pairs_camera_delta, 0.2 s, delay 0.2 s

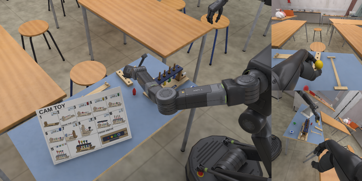R 513 -455 1592, 4 76 65, -94 25 -24, 24, tips 15 27 124, 24 66 126, 6 66 126, -10 40 66, -22 40 60. L -10 -112 1520, 29 16 94, 88 34 -33, 6, tips 16 -32 124, 15 -60 125, 7 -45 64, -10 -43 57, -22 -41 51. Base. Camera 1878, 0 -70 -72

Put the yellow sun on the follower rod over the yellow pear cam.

R: position x=+0 y=+0 z=+0 grip=+1 thumb thumb_x=+0 thumb_y=+0 thumb_z=+0 index index_x=-1 index_y=+0 index_z=+0 middle middle_x=+0 middle_y=+0 middle_z=+0 ring ring_x=+0 ring_y=+0 ring_z=+0 little little_x=+0 little_y=+0 little_z=+0 | L: position x=+60 y=-17 z=-24 rotation rx=+0.3 ry=+12.5 rz=+12.2 grip=-6 thumb thumb_x=+1 thumb_y=-9 thumb_z=-3 index index_x=+1 index_y=+9 index_z=-3 middle middle_x=+0 middle_y=+0 middle_z=+0 ring ring_x=+0 ring_y=+0 ring_z=-1 little little_x=+0 little_y=+0 little_z=+0 | base forward=+0 left=+0 turn_left=+0.0
